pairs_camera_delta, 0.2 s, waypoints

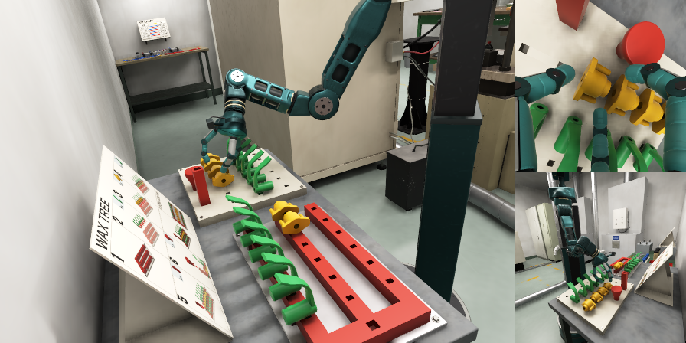R -111 -26 1023, -32 90 30, -36 -40 84, 63, tips 0 -40 152, 34 20 153, -34 20 153. Base. Camera 1369, -13 -89 -44

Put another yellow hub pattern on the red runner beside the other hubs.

position x=-3 y=-1 z=+8 rotation rx=+0.3 ry=+0.0 rz=+0.1 grip=-1 thumb thumb_x=+0 thumb_y=-1 thumb_z=+0 index index_x=+0 index_y=+1 index_z=+0 middle middle_x=+0 middle_y=+1 middle_z=+0 | base forward=+0 left=+0 turn_left=+0.0
